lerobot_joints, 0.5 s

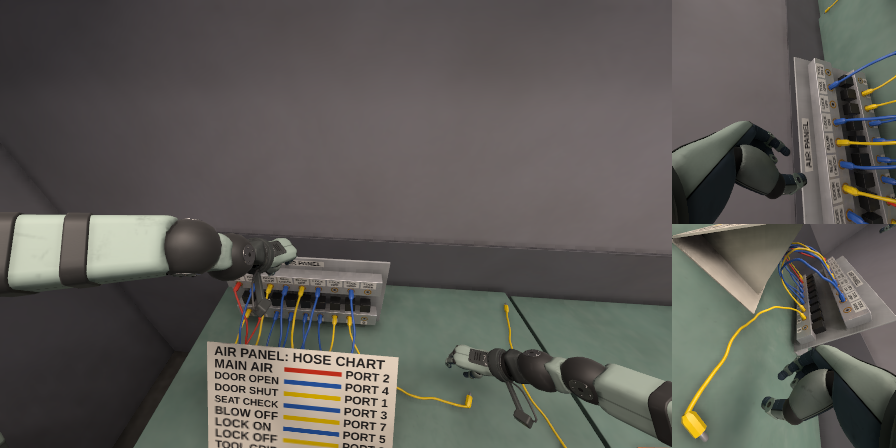R joints 112 69 31 109 12 -9 -122, 441 -289 921, 17 -3 -98, 42 91 4, 17, tips 13 19 104, 12 60 105, 5 36 62, -8 34 55. L joints 155 36 41 128 43 10 -55, 497 179 1202, 35 32 -88, -77 63 -7, 17, tips 12 -19 105, 13 -60 105, 5 -36 62, -8 -34 55. Torso joints 837. Base. Camera 142 8 1587, 81 9 -58, 11 -99 0
{"right_j1.pos": 112.0, "right_j2.pos": 69.2, "right_j3.pos": 30.8, "right_j4.pos": 108.6, "right_j5.pos": 12.5, "right_j6.pos": -9.0, "right_j7.pos": -122.5, "right_grip.pos": 21, "right_thumb_x.pos": 12.6, "right_thumb_y.pos": 18.7, "right_thumb_z.pos": 104.0, "right_index_x.pos": 12.4, "right_index_y.pos": 60.0, "right_index_z.pos": 105.2, "right_middle_x.pos": 5.2, "right_middle_y.pos": 36.3, "right_middle_z.pos": 62.1, "right_ring_x.pos": -8.3, "right_ring_y.pos": 33.8, "right_ring_z.pos": 55.5, "left_j1.pos": 155.5, "left_j2.pos": 36.4, "left_j3.pos": 41.0, "left_j4.pos": 127.6, "left_j5.pos": 43.3, "left_j6.pos": 9.7, "left_j7.pos": -54.6, "left_grip.pos": 21, "left_thumb_x.pos": 12.5, "left_thumb_y.pos": -18.7, "left_thumb_z.pos": 104.7, "left_index_x.pos": 12.5, "left_index_y.pos": -60.1, "left_index_z.pos": 105.4, "left_middle_x.pos": 5.1, "left_middle_y.pos": -36.4, "left_middle_z.pos": 62.1, "left_ring_x.pos": -8.3, "left_ring_y.pos": -33.7, "left_ring_z.pos": 55.1, "t1.pos": 837.0, "forward.pos": 0.0, "left.pos": 0.0, "turn_left.pos": 0.0}

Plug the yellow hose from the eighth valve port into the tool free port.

{"right_j1.pos": 114.8, "right_j2.pos": 77.7, "right_j3.pos": 26.7, "right_j4.pos": 109.6, "right_j5.pos": 15.2, "right_j6.pos": -9.0, "right_j7.pos": -126.4, "right_grip.pos": 21, "right_thumb_x.pos": 12.4, "right_thumb_y.pos": 18.0, "right_thumb_z.pos": 104.0, "right_index_x.pos": 12.3, "right_index_y.pos": 59.5, "right_index_z.pos": 105.2, "right_middle_x.pos": 5.1, "right_middle_y.pos": 36.4, "right_middle_z.pos": 62.4, "right_ring_x.pos": -8.2, "right_ring_y.pos": 33.9, "right_ring_z.pos": 55.0, "left_j1.pos": 155.4, "left_j2.pos": 36.4, "left_j3.pos": 41.0, "left_j4.pos": 127.5, "left_j5.pos": 43.3, "left_j6.pos": 9.7, "left_j7.pos": -54.7, "left_grip.pos": 22, "left_thumb_x.pos": 12.2, "left_thumb_y.pos": -18.5, "left_thumb_z.pos": 104.8, "left_index_x.pos": 12.5, "left_index_y.pos": -60.1, "left_index_z.pos": 105.4, "left_middle_x.pos": 5.0, "left_middle_y.pos": -36.2, "left_middle_z.pos": 62.8, "left_ring_x.pos": -8.5, "left_ring_y.pos": -33.8, "left_ring_z.pos": 54.3, "t1.pos": 837.0, "forward.pos": 0.1, "left.pos": -0.2, "turn_left.pos": 0.0}
